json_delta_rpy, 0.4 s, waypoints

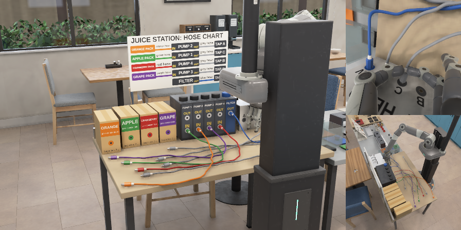R 600 -309 863, 8 -29 -95, -26 92 -30, 4, tips 0 -10 159, 30 97 176, 0 18 160, -30 95 176. Base. Camera -1181 764 1508, 92 -28 -29, -30 -96 -2

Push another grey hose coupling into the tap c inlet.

{"arm": {"position": {"x": 11.3, "y": 4.4, "z": 6.2}, "rotation": {"roll": 0.0, "pitch": -0.5, "yaw": 0.4}, "grip": 0.00, "thumb": {"thumb_x": 0.0, "thumb_y": 16.9, "thumb_z": -12.3}, "index": {"index_x": 0.0, "index_y": -0.3, "index_z": 0.2}, "middle": {"middle_x": 0.0, "middle_y": -25.5, "middle_z": -15.7}, "ring": {"ring_x": 0.0, "ring_y": 0.1, "ring_z": -0.7}}}
